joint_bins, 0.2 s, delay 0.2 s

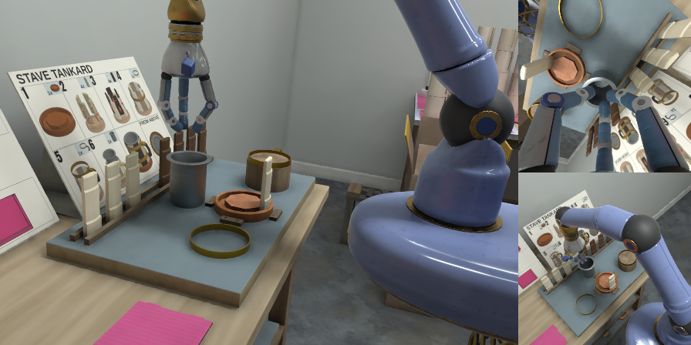R joints -10 29 -5 85 3 67 5, 557 58 1002, -2 0 -100, 100 -1 -2, 16, tips 0 -25 146, 10 6 146, -10 6 147. Torso joints 517. Base. Camera 179 833 1220, 26 -91 -33, -95 -31 9

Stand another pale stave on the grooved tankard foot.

127 155 129 95 129 134 132 30 128 128 128 128 128 128 128 128 128 128 128 128 128
